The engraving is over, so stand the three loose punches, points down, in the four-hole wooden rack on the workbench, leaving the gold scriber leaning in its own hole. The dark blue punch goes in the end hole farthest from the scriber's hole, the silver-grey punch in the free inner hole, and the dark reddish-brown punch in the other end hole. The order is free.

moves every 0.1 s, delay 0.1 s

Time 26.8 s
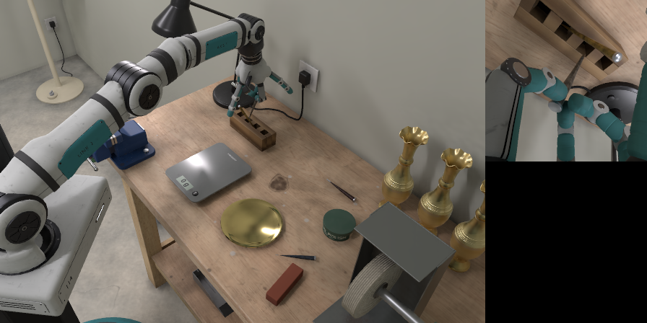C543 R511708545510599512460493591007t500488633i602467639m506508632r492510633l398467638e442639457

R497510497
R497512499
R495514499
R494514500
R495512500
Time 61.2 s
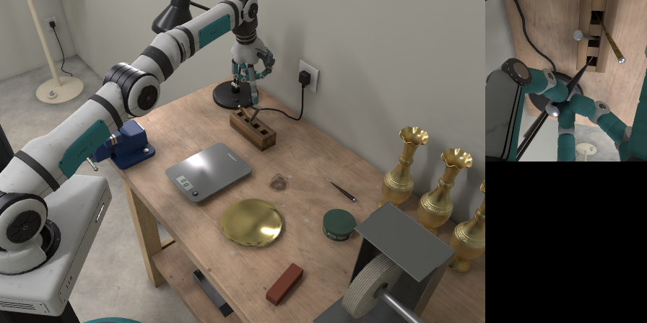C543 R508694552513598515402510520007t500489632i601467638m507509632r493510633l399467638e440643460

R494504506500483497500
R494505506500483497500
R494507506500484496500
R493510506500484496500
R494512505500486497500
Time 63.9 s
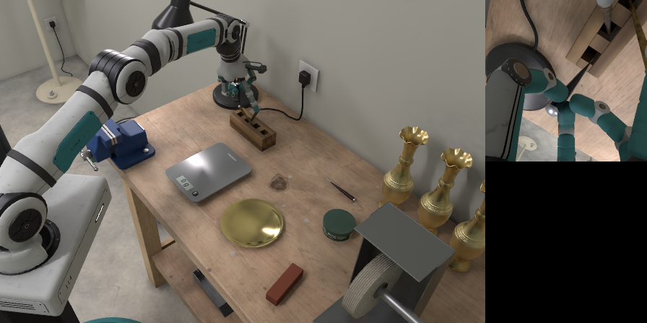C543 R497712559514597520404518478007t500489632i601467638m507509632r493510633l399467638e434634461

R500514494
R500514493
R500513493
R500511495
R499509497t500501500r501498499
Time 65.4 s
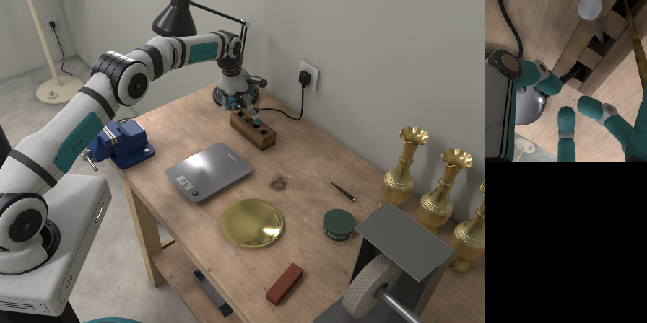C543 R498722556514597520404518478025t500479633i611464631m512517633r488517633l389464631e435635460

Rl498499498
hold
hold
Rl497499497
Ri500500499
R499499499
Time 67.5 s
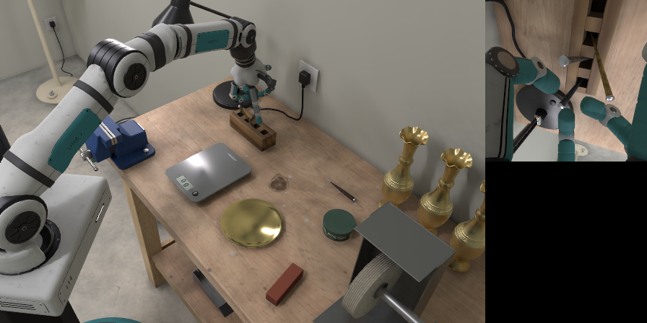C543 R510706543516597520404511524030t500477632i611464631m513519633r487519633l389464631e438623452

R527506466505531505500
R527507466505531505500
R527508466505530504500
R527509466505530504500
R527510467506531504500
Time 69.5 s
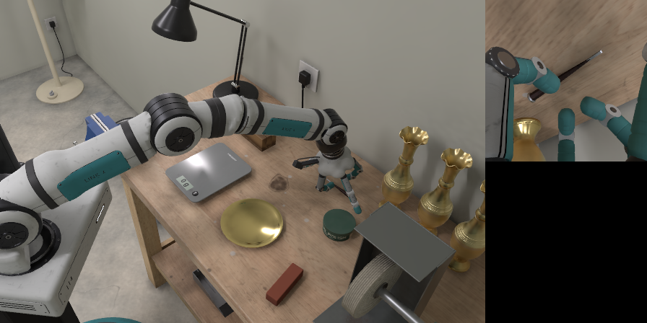C543 R570733477525595518576469557030t500477632i611464631m513519633r487519633l389464631e467640425

hold
hold
hold
R505501496499501500500
R511505494499502501500
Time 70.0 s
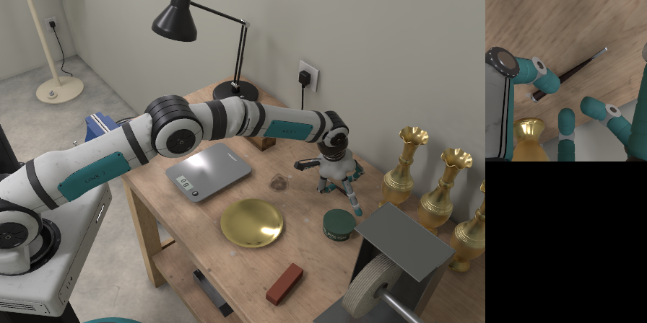C543 R570734477525595518576469557030t500477632i611464631m513519633r487519633l389464631e467641425

R515508492499502502500
R516510491
R512511493500501500500
R505511495
R500510497
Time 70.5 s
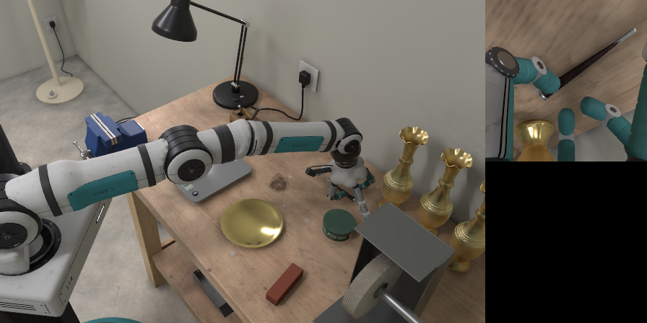C543 R578739474523596516579472555030t500477632i611464631m513519633r487519633l389464631e471663424

R498509499
R498506499
Ri502499498l498499498
hold
Rt500500501m500499500r500499500
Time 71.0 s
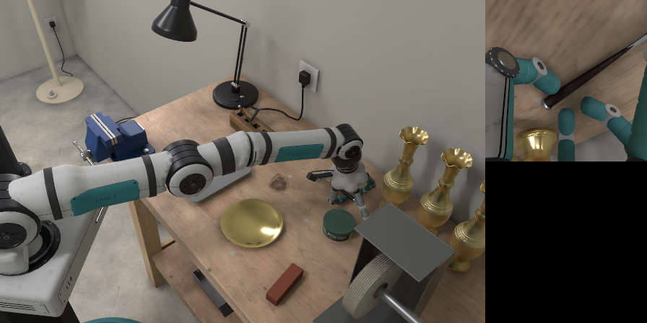C543 R579742473523596516579472555029t500478632i612464630m513519633r487519633l388464630e471667424

Rt500503501m498496500r502496500l499499499
Rt500504501m497496500r503495500
Rt500504501m497496500
Rt500504501m497496500r503495500
Rt500504501m497496500r503496500
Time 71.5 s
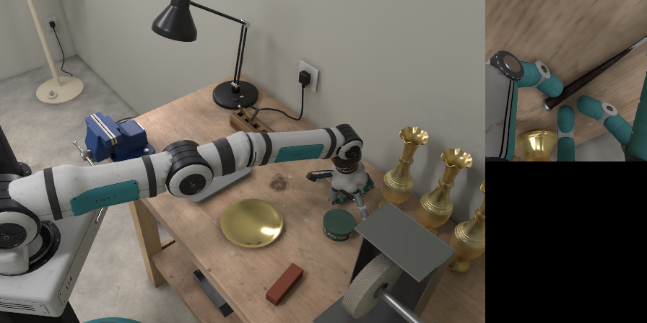C543 R578742473523596516579472555019t500482632i613464629m511514633r490514633l387463629e471668424

Rt500505500m497496500r504496500
Rt500505500m497496500r504495500
Rt500505500m497496500
Rt500500499m497495500r500499499
Rt500501499m499499499r502497498
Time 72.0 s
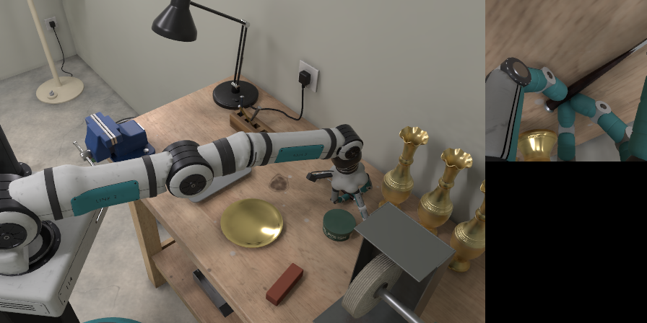C543 R579743473523596516579472555008t500488634i613463629m507510634r493510635l386463628e471668424

Rt500503498i498500502m498498497r503496497l503501502
Ri496501504r503496497l505501504
Ri495502505l506502505
Ri494502505
Rl506502505
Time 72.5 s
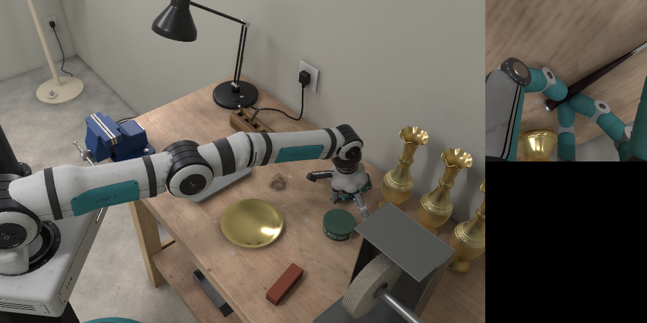C543 R579743473523596516579472555007t500488633i613464629m507509634r493510634l387463629e471668424

Ri494501505
hold
hold
R498497500
R498493500
R496488502499499499500i494502505l505501504
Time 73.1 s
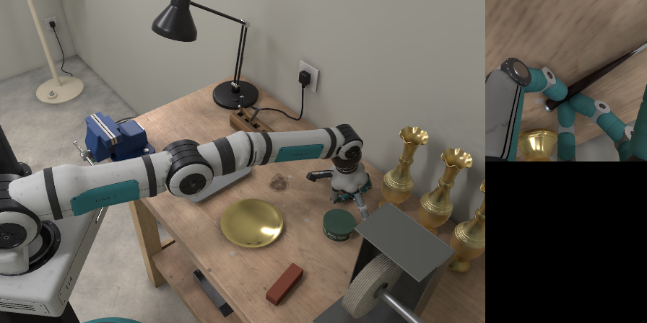C543 R578742473523596516579472555007t500488633i610464632m507509634r493510634l391465632e471665424

R491483506498499499500i495502504l504501503
R484479512495498497500i495501503l503501503
R477476517491496496500i496501503l503501503
R468473525488495495500i497501502l504501503
R463472530486494495500
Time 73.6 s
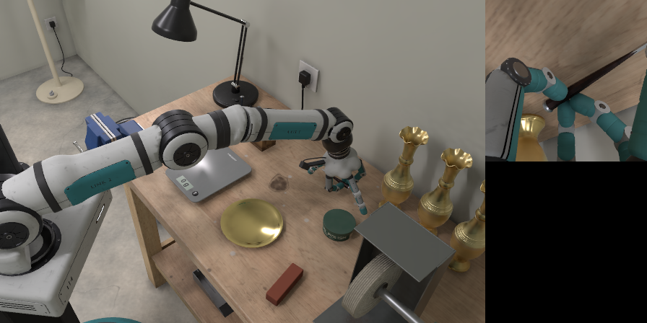C543 R571732480527596507574474562007t500488633i603466637m507509634r493510634l396466636e464642431

R461471533484493495500
R460472534483494495500
R460473534483494495500
R461475533484494496500
R465479529485495497500
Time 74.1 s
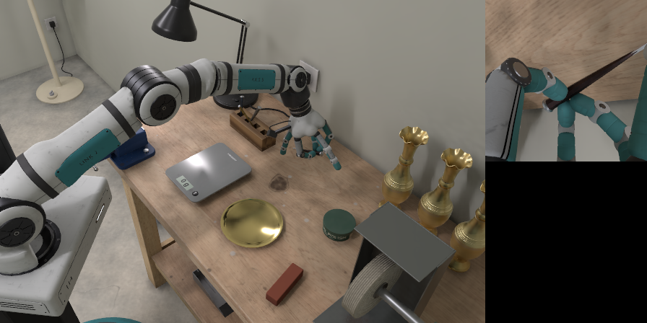C543 R550718498538591483563488576007t500488633i601467638m507509634r493510634l399467638e450631445

R470484524487496497500
R477490518490497498500
R484493513493498499500
R491496506
hold
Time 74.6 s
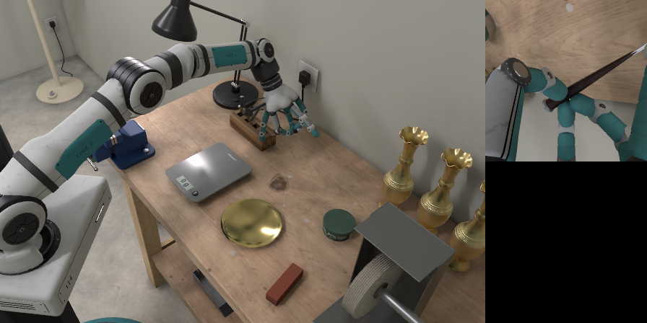C543 R537711509543585469558500581007t500488633i601467638m507509634r493510634l399467638e444635453

hold
hold
R497507500
R495515501
R494521502
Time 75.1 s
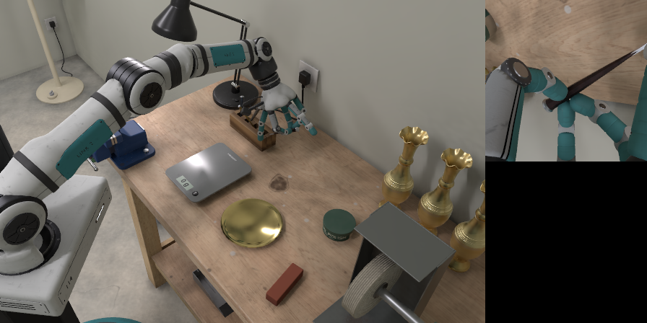C543 R537714509543585469558501581007t500488633i601467638m507509634r493510634l399467638e444636454

R494524503
R494521503
R495515502
R494504503501499501500
R493496505502500502500
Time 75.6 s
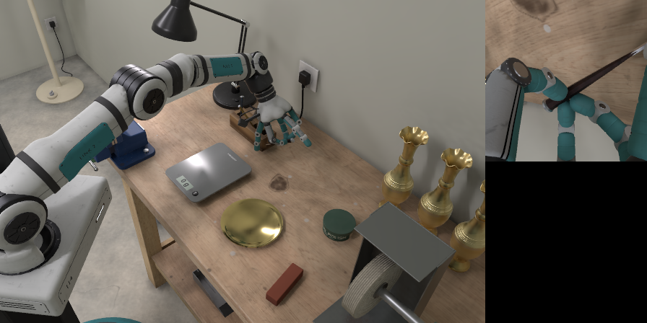C543 R534725511543585469558501581007t500488633i601467638m507509634r493510634l399467638e444641455

R494492504503500503500
R495492502503500504500
R496492501503500504500
R495492501504500504500
R495492501504500505500
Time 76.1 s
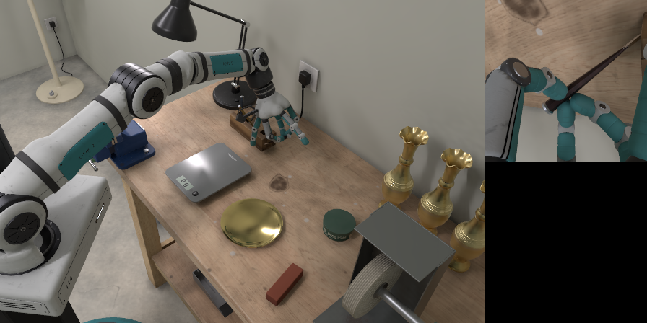C543 R532722513537589473558500581008t500488634i601467638m507510634r493509634l399467638e444638454

R495493501504500505500t500504497m499498498
R496494501503500505500
R495493501503501505500
R495493501504501504500
R495493501504500504500
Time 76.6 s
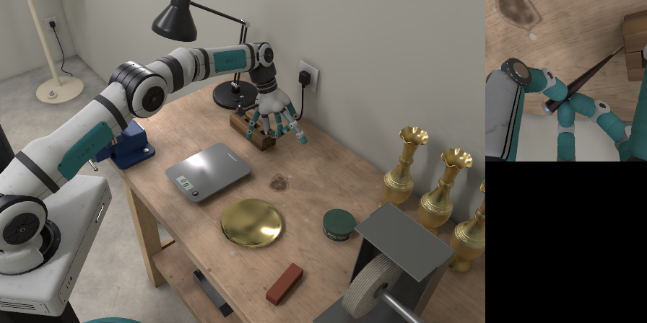C543 R529719515528594479559501581007t500488633i601467638m507508633r494509634l399467638e445636453

R495494501503500505500
R495494502503500505500
R494495502504500504500
R494494502504500504500
R494494502504500505500
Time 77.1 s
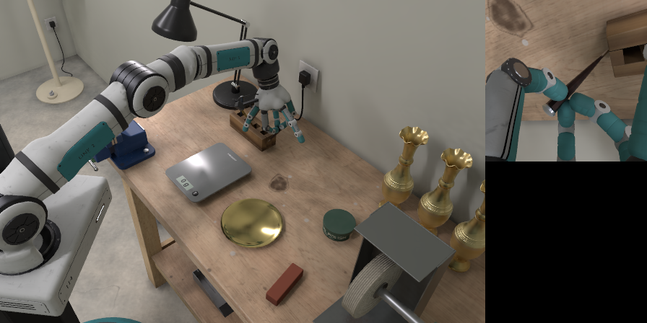C543 R527716516521597485559500581007t500488633i601467638m507508633r494509634l399467638e446636452

R495495502504500505500
R495495501503500504500
R494495501503500504500
R494494502504500504500
R495493502503500504500
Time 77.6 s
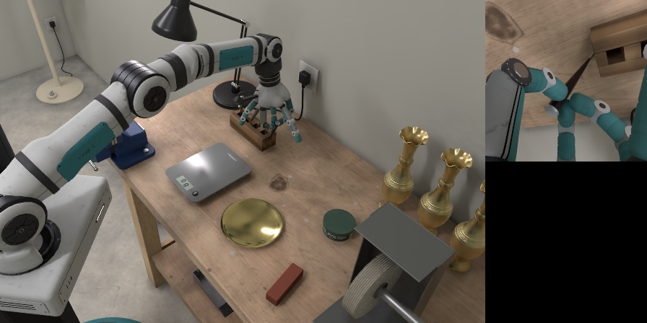C543 R525714518512599491559500581007t500488633i601467638m507508633r493510634l399467638e447635451

R496489500502500503500
R497485500
R498483500501498500500
R498485501501495500500
R499489502501491500500
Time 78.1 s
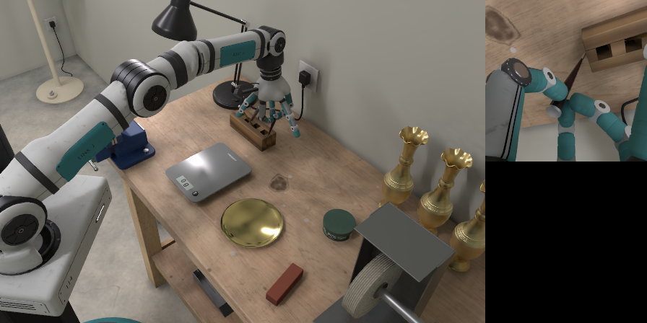C543 R524708519508599495558500582007t500488633i601467638m507508632r493510634l399467638e447634450

R499492504502487500500
R499494505503484500500
R499495505503483499500
R499496506503483499500
R499497507503483499500
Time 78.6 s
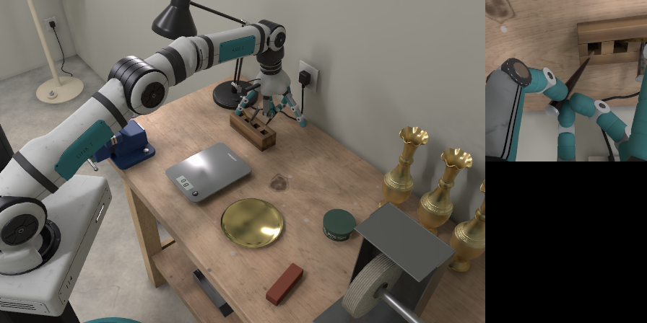C543 R524705523509600501532496595007t500488633i601467638m507508632r493510634l399467638e446631449

R499499506503483498500
R499499505503484498500
R498499504502485499500
R499500504502487498500
R499501503502490498500
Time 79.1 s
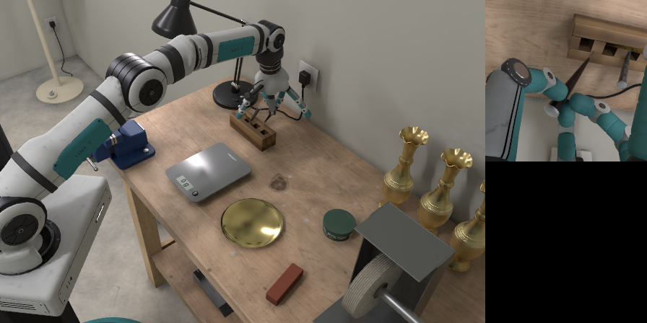C543 R524705527510599509501491600007t500488633i601467638m507508632r493510634l399467638e446629448

R498500502501493499500
hold
R499499500
R499499499
hold
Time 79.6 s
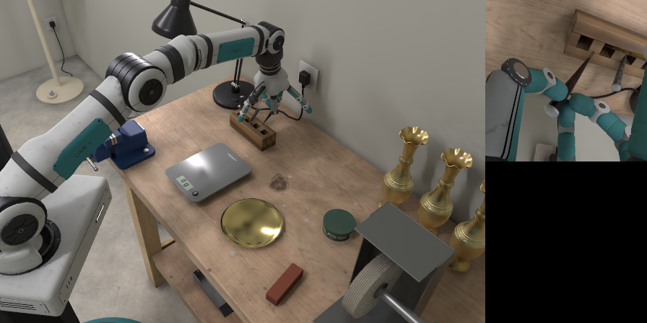C543 R524706528511599511493490599007t500488633i601467638m507508632r493510634l399467638e446630449

R498499498500500499500
R497499498499500496500
R496499499497500493500
R494501498495500492500
R494503498495499491500
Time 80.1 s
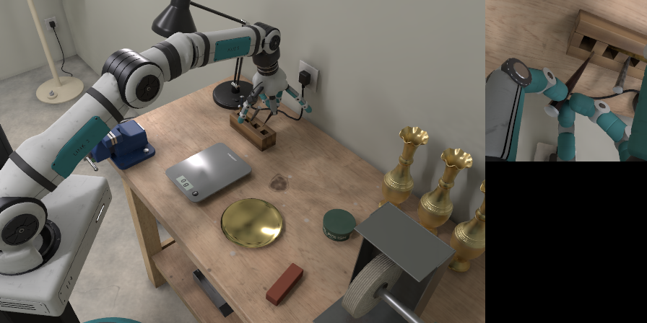C543 R524706528516598509492492599007t500488633i601467638m507508632r493510634l399467638e444627449

R495507498497500493500
R496510498498500496500
R497512498
R497514500
R496515501
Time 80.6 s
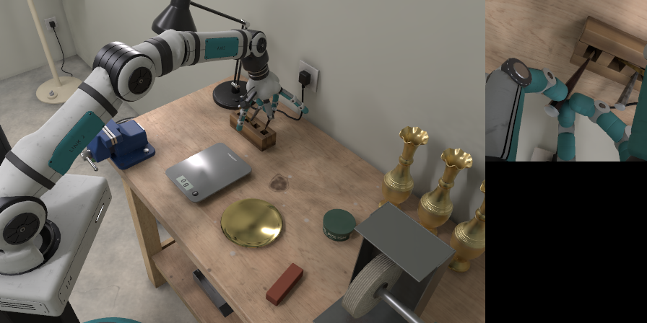C543 R522712527526597504491499600007t500488633i601467638m507508632r493510634l399467638e441625450

R495515501
R496513500
R497510500t500502498r502498497
Rt500501499r501499499
R499500499t500499500m500501500r499500500
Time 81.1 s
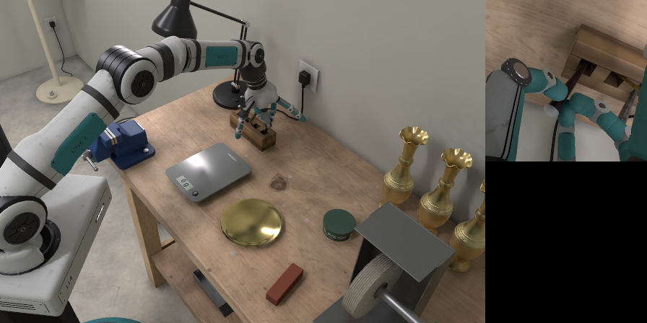C543 R521719528526597504491499600007t500488633i601467638m507508632r493510634l399467638e441627452

Rm501501500r499500500
Rt500499500r499501500
Rt500498500m501501500
Rt500497500i503499498m502503500r498503500l497499498
Rt500494499i507498495m504506500r497505499l493498495
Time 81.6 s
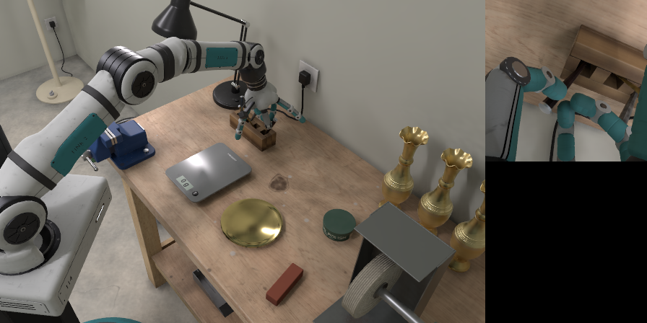C543 R521720528526597504491499600010t500486633i601467638m508509632r492511634l399467638e441627452

Rt500493499i509497493m504507500r496506499l491497493
Ri507498494l493498494
Ri505498496l495498496
Ri503499497
hold
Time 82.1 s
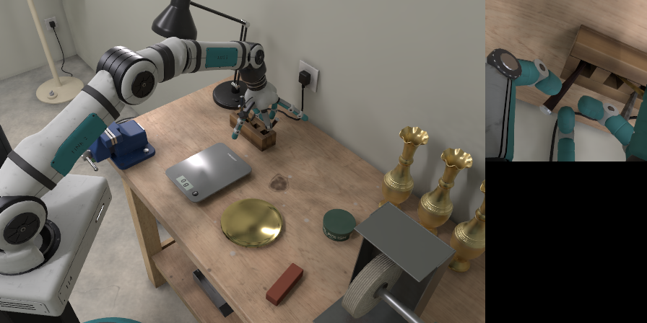C543 R521720528526597504491499600026t500479632i612464630m512517632r488517633l388463630e441627452

Rl499500499
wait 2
R498490499
R498481498
R496474496500500501500
R493472493499500503500
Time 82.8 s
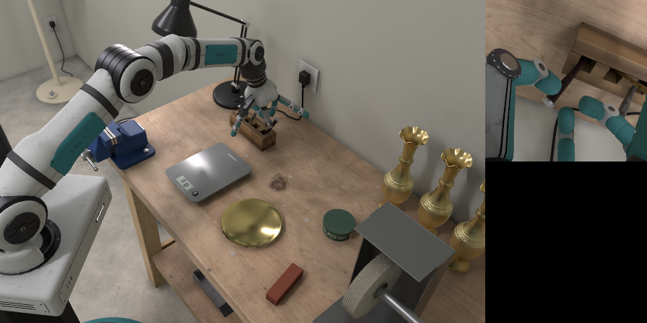C543 R521715528526597504491498600026t500479632i612464629m512517632r488517633l387463629e440624450

R485468484499500507500
R477467475499500512500
R474468472498501513500
R474473473498501513500
R479480479499500510500
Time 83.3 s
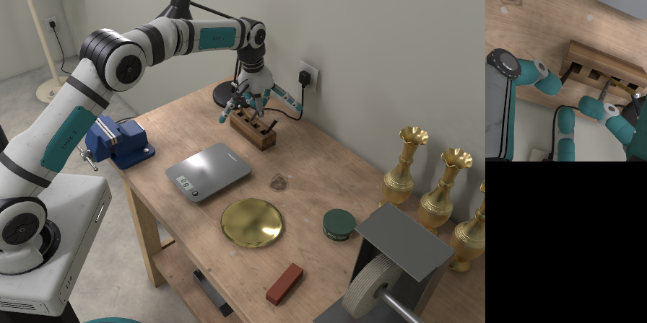C543 R510698517509600501492500600026t500479632i612464629m512517632r488517633l387463629e437610442

R485486485499500507500
R492493491499500504500
hold
R499499499
hold
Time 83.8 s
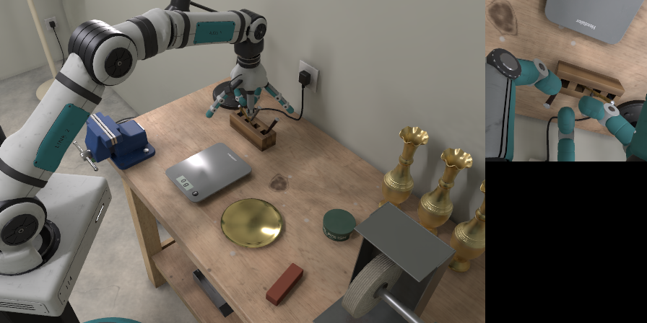C543 R505694512500600500492500600026t500479632i612464629m512517632r488517633l387463629e436607440

hold
hold
hold
hold
hold
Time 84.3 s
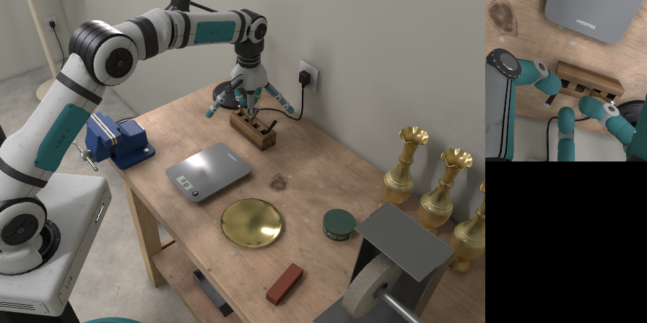C543 R505693512500600500492500600026t500479632i612464629m512517632r488517633l387463629e436607440

hold
hold
hold
